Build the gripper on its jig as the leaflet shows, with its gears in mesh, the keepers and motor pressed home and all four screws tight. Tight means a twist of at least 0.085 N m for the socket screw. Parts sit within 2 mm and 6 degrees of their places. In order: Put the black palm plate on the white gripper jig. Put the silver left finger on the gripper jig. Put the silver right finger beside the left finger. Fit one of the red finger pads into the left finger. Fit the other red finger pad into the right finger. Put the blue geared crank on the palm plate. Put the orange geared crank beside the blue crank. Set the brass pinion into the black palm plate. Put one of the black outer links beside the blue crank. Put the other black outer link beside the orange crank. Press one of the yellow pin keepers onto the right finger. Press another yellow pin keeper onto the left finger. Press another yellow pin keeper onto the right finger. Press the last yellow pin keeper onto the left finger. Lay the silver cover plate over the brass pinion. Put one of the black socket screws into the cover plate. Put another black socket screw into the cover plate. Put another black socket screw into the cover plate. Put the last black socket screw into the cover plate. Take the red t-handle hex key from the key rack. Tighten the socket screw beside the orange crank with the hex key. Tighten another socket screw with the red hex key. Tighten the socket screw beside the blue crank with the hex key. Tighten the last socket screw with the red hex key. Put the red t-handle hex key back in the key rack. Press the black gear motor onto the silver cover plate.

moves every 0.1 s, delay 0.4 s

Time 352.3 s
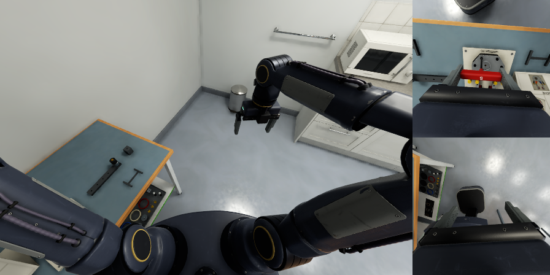C551 R536603342500600500600500506110e567534271 L356661273500600501435500424083e403539271

L501499499501558500500
L501499499501558500500
L501499499500559499500
L501499500500559499500
L501499500500559500500
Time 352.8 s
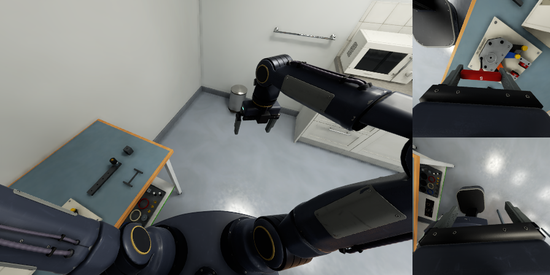C551 R536603342500600500600500506110e567534271 L356661273500600500403500524083e401539265

L502499499500558500500
L501499499501559500500
L501499499500560499500
L501499500500558499500
L502499500500558500500
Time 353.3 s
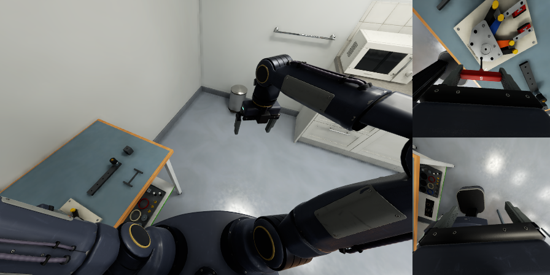C551 R536603342500600500600500506110e567534271 L356661273500600500467500594083e401539263

L502499500500558500500
L502499499500558500500
L502499499500559499500
L502499499500559499500
L502499499500559499500
